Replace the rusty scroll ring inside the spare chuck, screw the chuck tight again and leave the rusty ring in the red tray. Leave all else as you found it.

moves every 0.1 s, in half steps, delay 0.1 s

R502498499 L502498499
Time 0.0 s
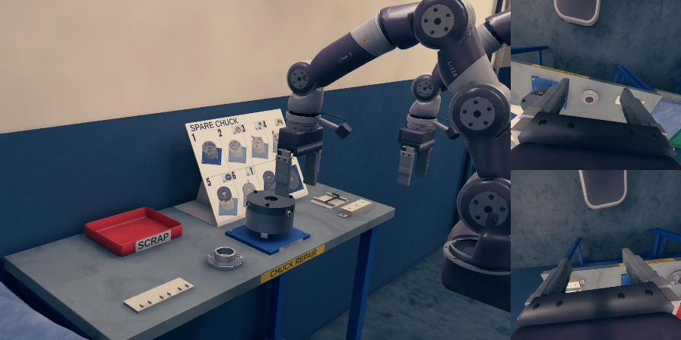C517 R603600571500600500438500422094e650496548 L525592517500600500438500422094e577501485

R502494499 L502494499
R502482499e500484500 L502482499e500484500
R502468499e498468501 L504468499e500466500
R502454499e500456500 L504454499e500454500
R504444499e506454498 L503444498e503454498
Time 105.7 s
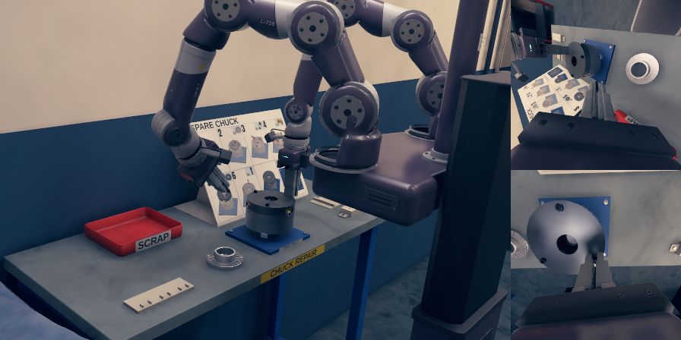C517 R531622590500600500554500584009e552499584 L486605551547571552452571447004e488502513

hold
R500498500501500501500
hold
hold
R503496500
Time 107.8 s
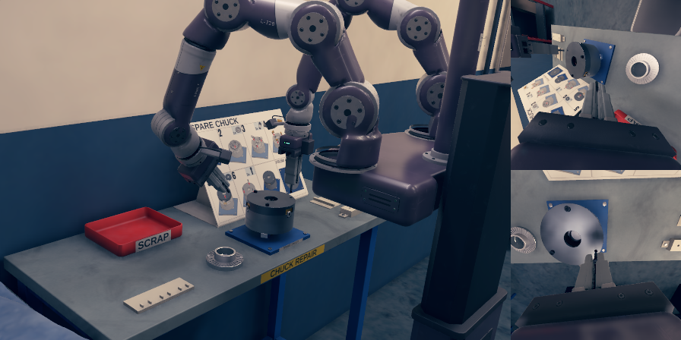C517 R530613590500600500554500584009e557492583 L486605551547571552453571447004e488502513

R524498519500540500500
R530500526500556500500
R532498531500566500500
R533496532500570500500
R536496532501572499500
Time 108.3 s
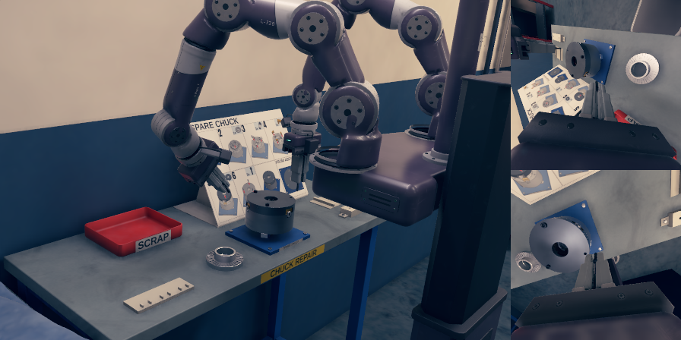C517 R536613596500600500582500557009e560491587 L486605551547571552453571447004e488502513

R536496532501572499500
R536498532501572499500
R536498532500572500500
R539500532500570500500
R540502534501570499500
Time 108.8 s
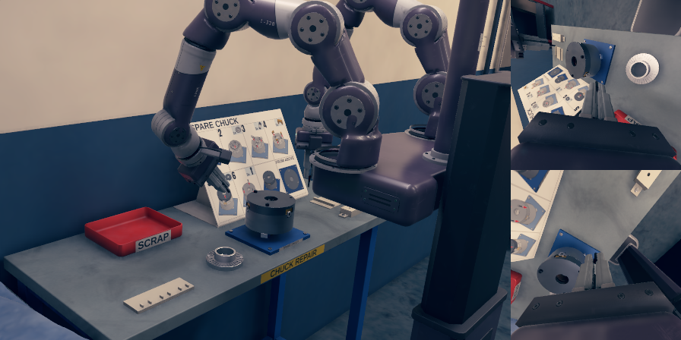C517 R544613604500600500600500494009e565490593 L486605551547571552453571447004e488502513

R540506534501572499500
R543512534503572500500
R544516535503572500500
R546518537500570500500
R544518538500570500500
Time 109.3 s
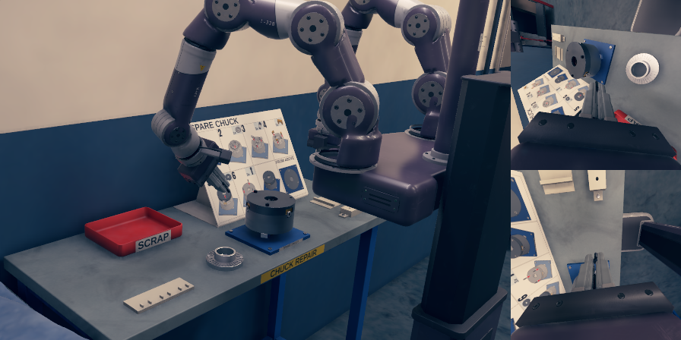C517 R555615613500600500576500435009e570491601 L486605551547571552453571447004e488502513

R546520537500572500500
R546520537501572499500
R546520537501572499500
R546520534501570499500
R544520532500570500500
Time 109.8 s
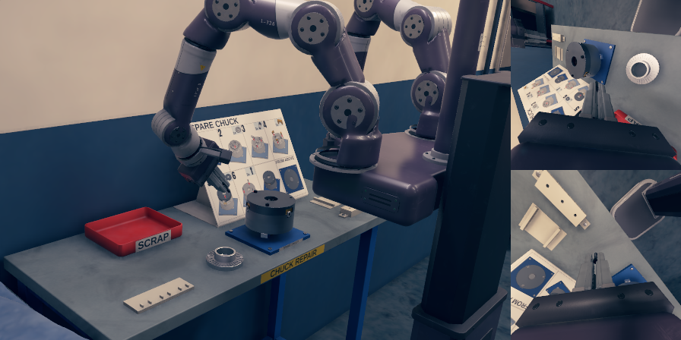C517 R567621623500600500514500401009e577496613 L487605551547571552452571447004e488502513

R544518532500570500500
R546520534501570499500
R542524532503564500500
R533530529501558501500
R526536525500548500500
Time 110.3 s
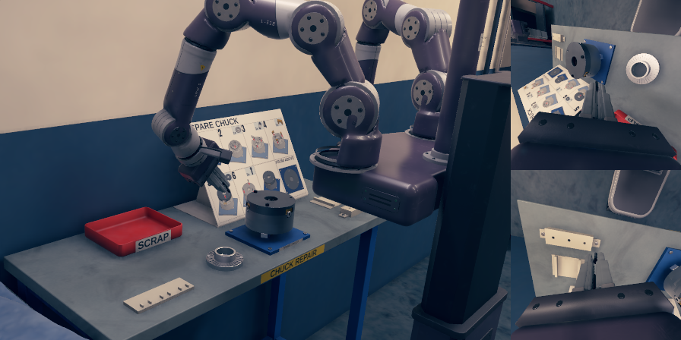C517 R577627631500600500459500409009e583501620 L487605551547571552452571447004e488502513

R521542519500538500500
R514538512501524499500
R508530506503514500500
R503520500
R501512499500502500500
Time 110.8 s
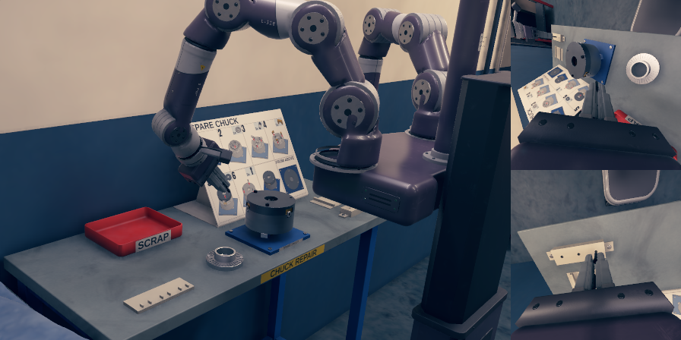C517 R582636636500600500433500425009e586510627 L487605552547571552452570447004e488502513

hold
hold
R503498497 L501498499
hold
hold
hold
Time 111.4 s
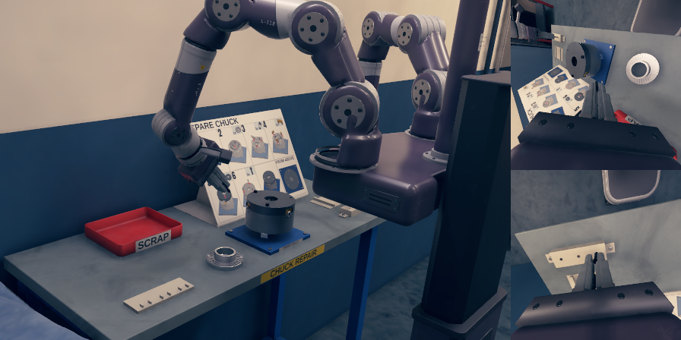C517 R582638636500600500433500426009e585511628 L487605551547571552452571447004e488502513

hold
hold
R500500497
hold
R500498497
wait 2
R500500500e494502508 Le501500499
R499502501
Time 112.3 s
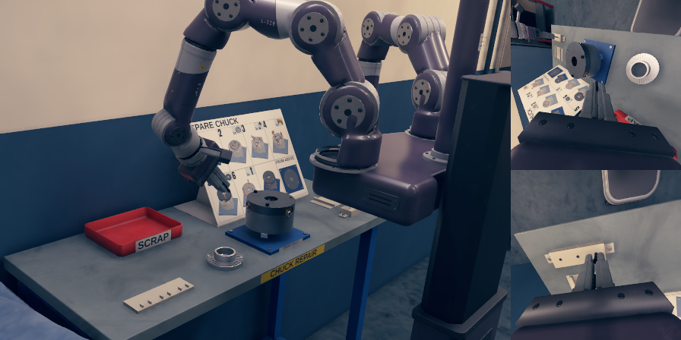C517 R582638636500600500433500426009e585511628 L487605551547571552452571447004e488502513

R499502501
R500502500
R501502499
R501504499
hold
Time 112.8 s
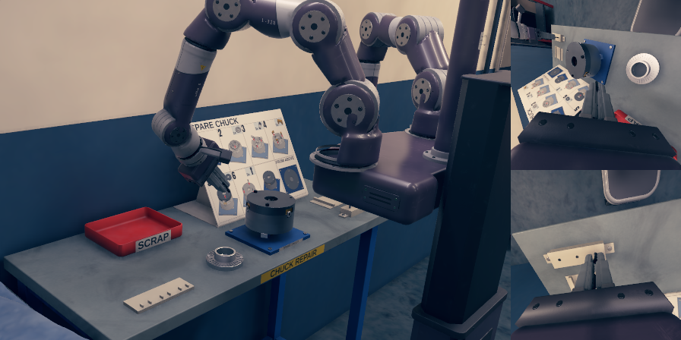C517 R581639636500600500433500426009e584512629 L487605551547571552452571447004e488502513

hold
hold
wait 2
R503502500
R501504501
R500504500
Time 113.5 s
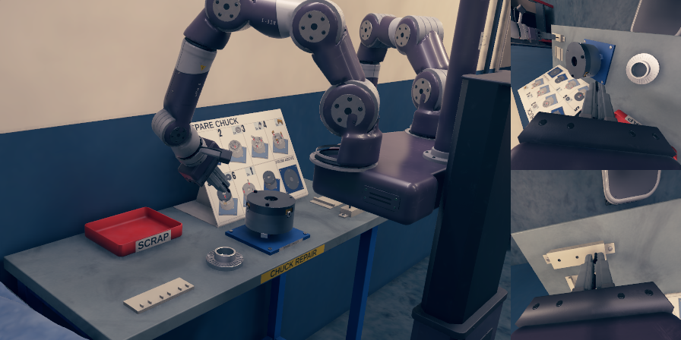C517 R581640636500600500433500426009e584513629 L487605551547571552452571447004e488502513

R500506497
R501506499
R501506499
hold
hold
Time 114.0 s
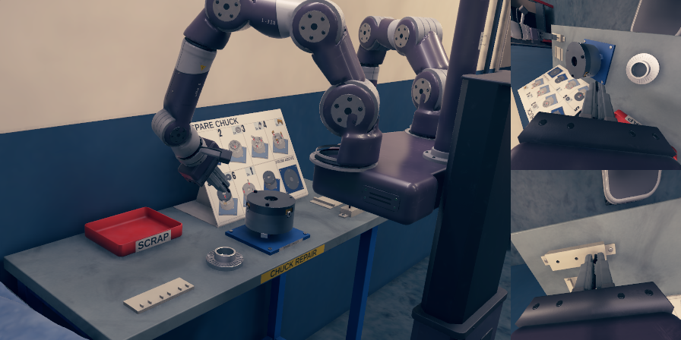C517 R581642636500600500433500426009e584515630 L487605551547571552452571447004e488502513

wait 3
R500502500
R500506500
R501506499
R501504499
R501502499
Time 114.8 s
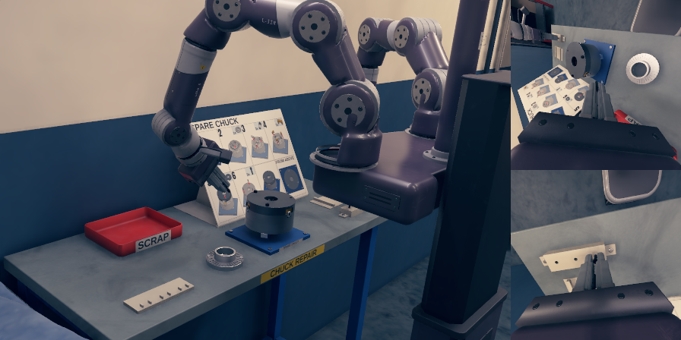C517 R581643636500600500433500426009e584516630 L487605551547571552452571447004e488502513

hold
hold
R501500499500500500514
R501500499500500500511
hold
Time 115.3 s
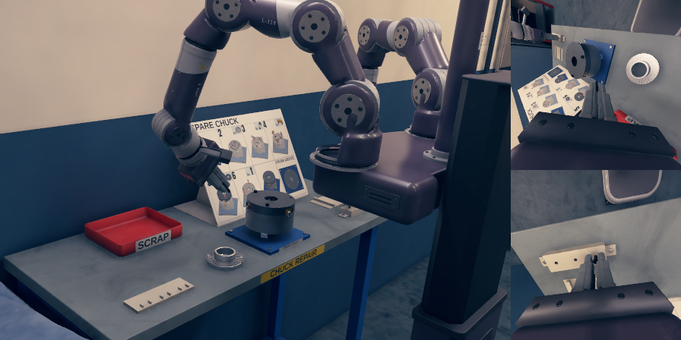C517 R581643636500600500433500426023e584516630 L487605551547571552452571447004e488502513

hold
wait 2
R501492499
R502484496e503488489
R499472496500504500500
R493460493500508500500e504466469 Le491498503
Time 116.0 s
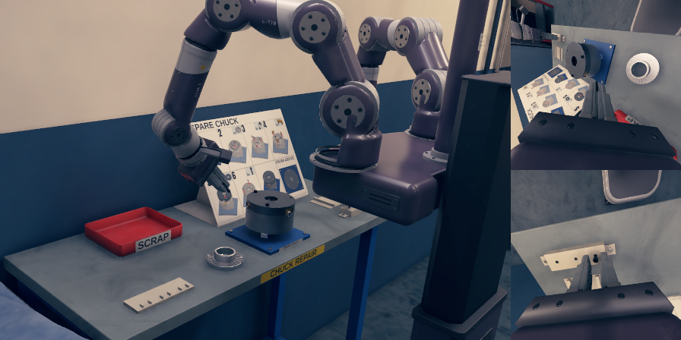C517 R581641636500600500433500426020e584515629 L487606552547571552452570447004e488502513

R479450487500516500500
R465448475500524500500e484456451 Le493500504
R453448465500534500500
R445446459500542500500
R439444456500546500500
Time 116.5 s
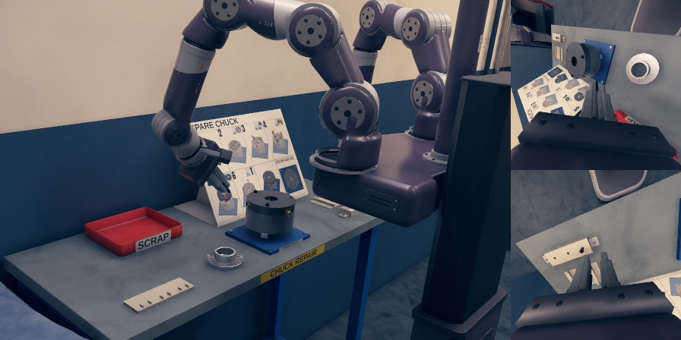C517 R573629630500600501418500442020e581504619 L487605551547571552452571447004e487502514

R435446454499548501500
R435452457499552501500
R435460460499556501500
R432472463499560501500
R429486463499564501500
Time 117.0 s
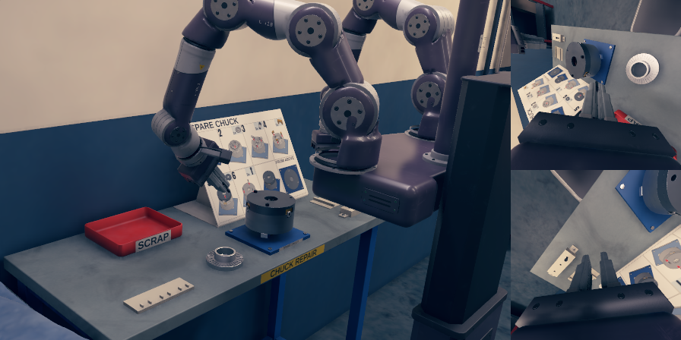C517 R556616620500600501401501485020e573494604 L487605551547571552452571447004e487502514

R426494460499568501500
R423498460499570501500
R422500461499572501500
R422500461499572501500
R422500461500572503500
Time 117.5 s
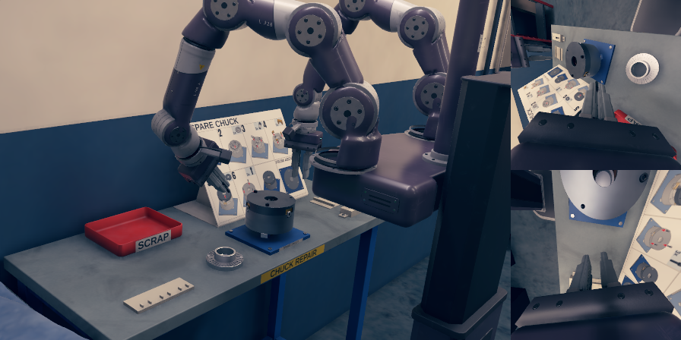C517 R536616610501600501411501545020e563495595 L486605551547571552452571447004e487501514

R420502462500572503500
R422502461500572503500
R425500461500570503500
R433502464500564503500
R444506467500558503500
